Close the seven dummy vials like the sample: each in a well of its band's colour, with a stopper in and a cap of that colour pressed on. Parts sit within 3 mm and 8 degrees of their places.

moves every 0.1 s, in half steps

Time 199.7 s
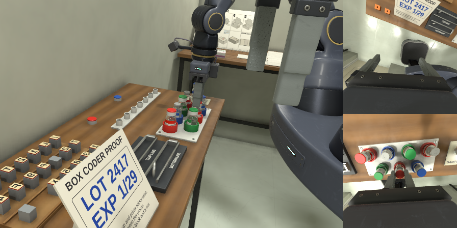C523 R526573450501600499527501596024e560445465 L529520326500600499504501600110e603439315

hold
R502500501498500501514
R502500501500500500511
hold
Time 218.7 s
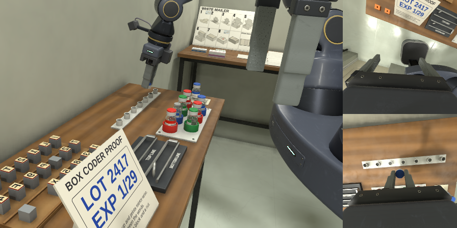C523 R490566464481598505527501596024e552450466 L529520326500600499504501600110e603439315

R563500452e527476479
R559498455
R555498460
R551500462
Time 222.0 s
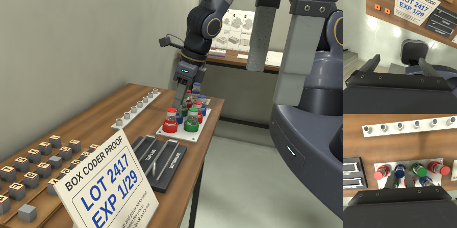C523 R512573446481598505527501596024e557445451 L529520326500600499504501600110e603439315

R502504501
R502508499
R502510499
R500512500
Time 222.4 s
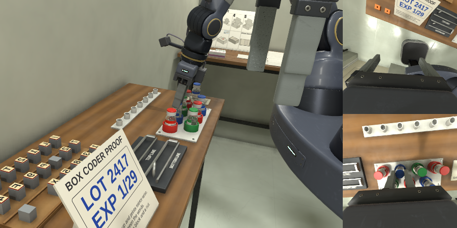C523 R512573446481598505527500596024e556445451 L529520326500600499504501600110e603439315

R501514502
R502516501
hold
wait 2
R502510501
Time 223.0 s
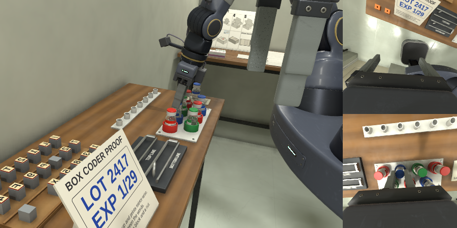C523 R512573446480598505527501596024e556445451 L529520326500600499504501600110e603439315

R503506503
R503502503
R503500503
R502496501
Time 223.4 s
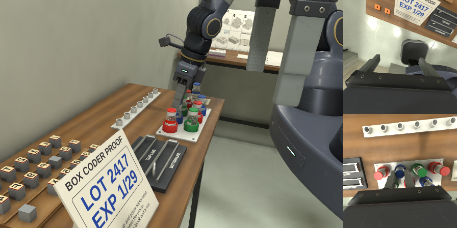C523 R512573446481598504527501596024e557445451 L529520326500600499504501600110e603439315

R502494501
hold
hold
hold
R502500499
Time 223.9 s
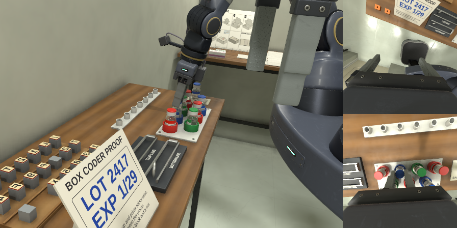C523 R512572446481598505527501596024e557445452 L529520326500600499504501600110e603439315

R502502499
hold
R502502499
hold
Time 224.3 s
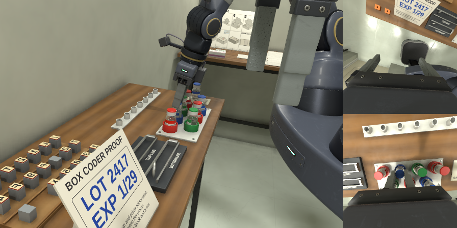C523 R512573446481598505527500596024e557445451 L529520326500600499504501600110e603439315

R502500501500500500514
R502500501500500500511
hold
hold
hold
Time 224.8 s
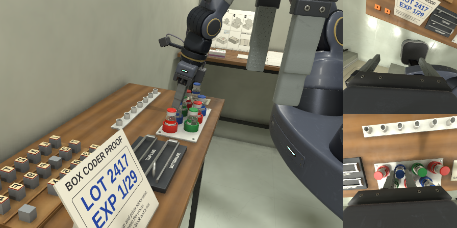C523 R512573446481598505527500596035e556445451 L529520326500600499504501600110e603439315

hold
hold
hold
R502486501
R502470501
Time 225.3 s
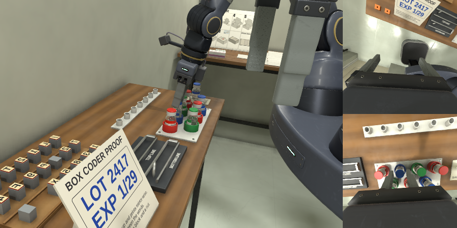C523 R512571446481598505527500596035e557445452 L529520326500600499504501600110e603439315

R502456501
R503446503
R508434512498500494500
R513430523497500489540
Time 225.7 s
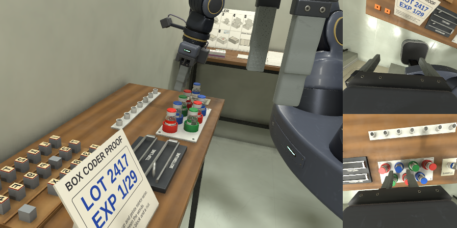C523 R513558448484599504527500596035e568440459 L529520326500600499504501600110e603439315

R514432533496500487540
R515440537496500487540
R515448535496500487540
R515454529496500487540
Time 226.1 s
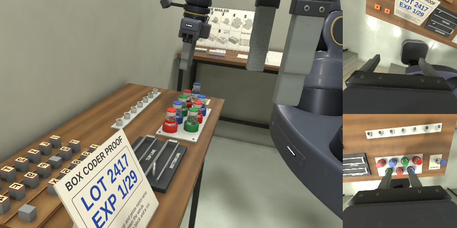C523 R516546455493600501527501596055e578438468 L529520326500600499504501600110e603439315

R512462526497500489540
R511468522497500490540
R509476516500500492535
R508482512
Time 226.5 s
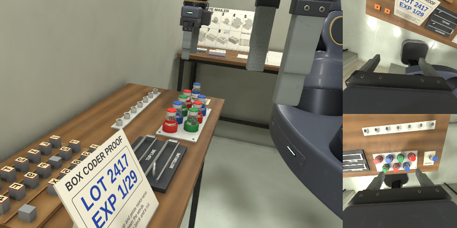C523 R518540459500600499527501596095e582438470 L529520326500600499504501600110e603439315

R504490507499500498500
hold
hold
hold
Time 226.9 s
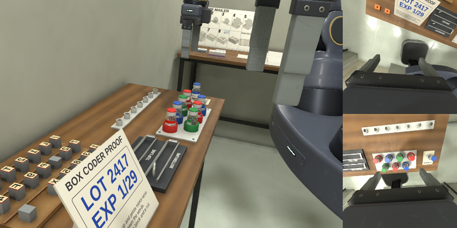C523 R518539460501600499527501596110e583438470 L529520326500600499504501600110e603439315

hold
hold
hold
hold
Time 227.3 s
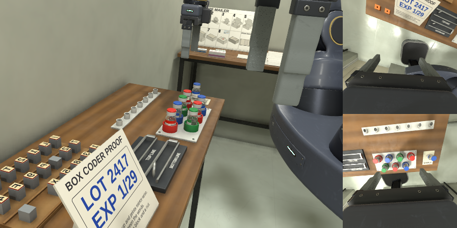C523 R518539460501600499527501596110e583438470 L529520326500600499504501600110e603439315

hold
hold
hold
hold
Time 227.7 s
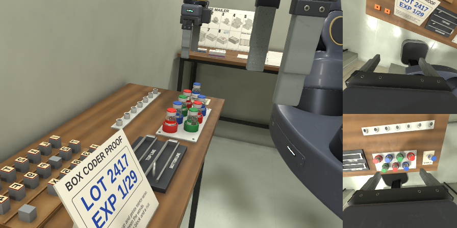C523 R518539460501600499527501596110e583438470 L529520326500600499504501600110e603439315

done
